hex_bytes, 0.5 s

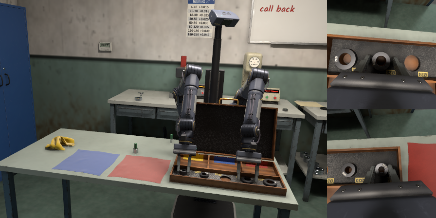R 116 600 1205, -7 86 -51, -99 0 14, 36. L 409 604 1144, -10 88 -46, -98 0 20, 68. Base. Camera 636, 1 24 97, 100 -3 0

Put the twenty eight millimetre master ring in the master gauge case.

7EE7FA817800800800C0880080080080080080061B800800800
